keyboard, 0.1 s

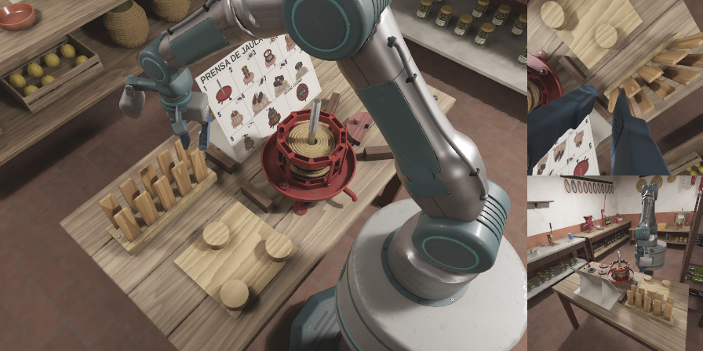R -180 742 589, 0 100 0, -99 0 15, 26. Base. Camera 1029, 0 83 55, 100 1 0

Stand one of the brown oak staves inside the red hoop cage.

> a1 f5 w6 e4
